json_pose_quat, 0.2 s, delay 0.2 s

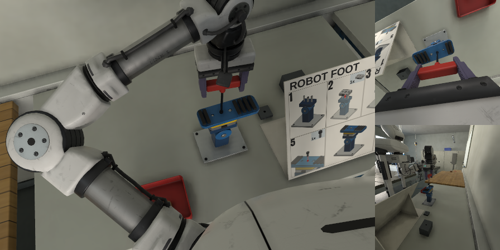R 546 -225 271, 0 0 -100, 44 90 0, 75. Base. Camera 246 33 785, 45 -23 -86, -57 -82 -8
{"arm": {"position": [0.546, -0.225, 0.271], "rotation": [0.001, -0.228, -0.974, -0.002], "gripper": 0.075}, "base": [0.000, 0.000, 0.000]}

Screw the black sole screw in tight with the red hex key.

{"arm": {"position": [0.547, -0.226, 0.268], "rotation": [0.001, -0.621, -0.784, -0.001], "gripper": 0.066}}
